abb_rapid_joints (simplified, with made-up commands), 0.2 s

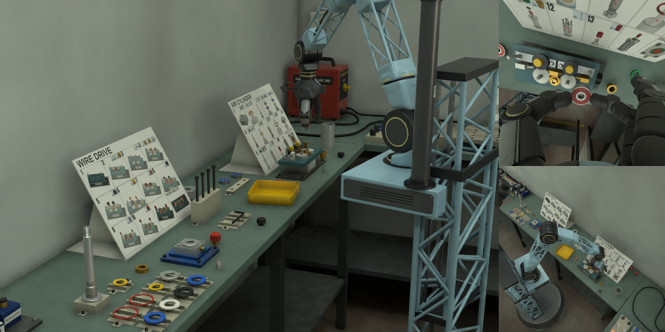R joints 17 22 -12 112 6 47 35, 587 -265 161, 0 -1 -100, 40 -92 1, 28, tips 0 -28 159, 30 95 176, 0 23 161, -30 94 176. Torso joints 479. Base. Camera -812 2098 809, 55 -78 -28, -82 -57 -1
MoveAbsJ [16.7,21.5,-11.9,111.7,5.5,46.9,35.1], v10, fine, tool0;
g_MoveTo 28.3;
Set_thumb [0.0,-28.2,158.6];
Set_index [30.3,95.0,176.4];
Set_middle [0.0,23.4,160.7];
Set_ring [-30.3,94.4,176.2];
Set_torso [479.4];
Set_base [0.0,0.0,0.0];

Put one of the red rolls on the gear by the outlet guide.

MoveAbsJ [14.4,21.8,-13.2,116.6,7.0,42.4,42.8], v300, fine, tool0;
g_MoveTo 13.6;
Set_thumb [0.0,-18.6,154.2];
Set_index [30.3,94.9,176.5];
Set_middle [0.0,8.3,153.4];
Set_ring [-30.3,94.1,176.4];
Set_base [0.0,-0.1,0.0];
